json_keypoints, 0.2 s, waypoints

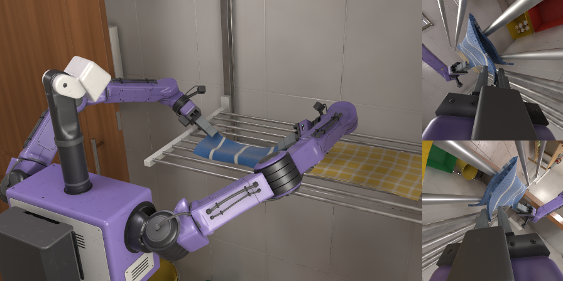R 585 -326 1197, 1 81 -59, -71 42 57, 23. L 589 -66 1198, 0 -80 -60, 71 42 -57, 22. Camera -668 -828 1847, 78 47 -42, 50 -86 -5
{"right": {"points": [584.3, -422.8, 1268.0, 600.5, -334.9, 1185.1, 569.6, -316.7, 1209.7]}, "left": {"points": [589.5, 30.1, 1269.1, 604.5, -57.4, 1185.7, 574.4, -75.2, 1209.7]}}

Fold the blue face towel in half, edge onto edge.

{"right": {"points": [584.3, -441.0, 1272.8, 600.9, -353.0, 1190.0, 569.8, -334.9, 1214.4]}, "left": {"points": [589.5, 47.9, 1274.2, 606.2, -38.6, 1189.6, 573.2, -58.1, 1215.8]}}
